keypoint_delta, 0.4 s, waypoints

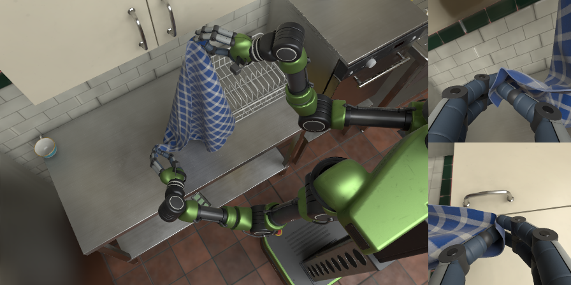R -56 738 634, -96 -11 25, 11 -99 -2, 0, tips 0 -4 146, 12 5 147, -12 5 148. L -240 1178 488, -56 6 82, 75 46 48, 0, tips 0 5 145, 12 -3 147, -12 -4 147. Camera 2360, -2 91 41, 100 3 0

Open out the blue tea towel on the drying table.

R497554513499504501498504501t500523486i500481490m500481490 L411435475442498452455486451t500478487i500518491m500518491
